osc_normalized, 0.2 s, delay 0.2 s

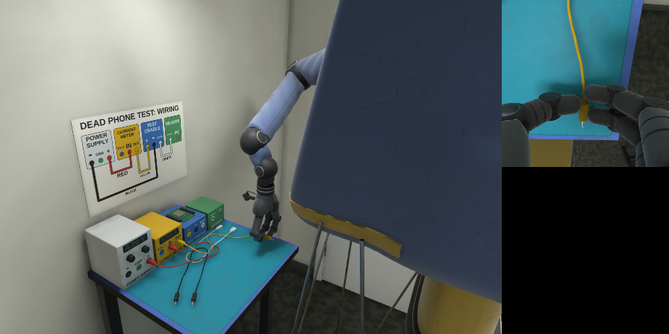R 423 -188 40, 1 -3 -100, 2 -100 3, 4, tips 0 -16 158, 15 7 160, -15 14 160. Camera -67 614 660, 53 -77 -35, -82 -57 1

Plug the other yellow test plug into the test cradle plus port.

[0.012, 0.049, 0.027, -0.004, 0.008, -0.181, 1.00, 0.000, 0.000, 0.000, 0.000, 0.000, 0.000, 0.000, 0.000, 0.000]
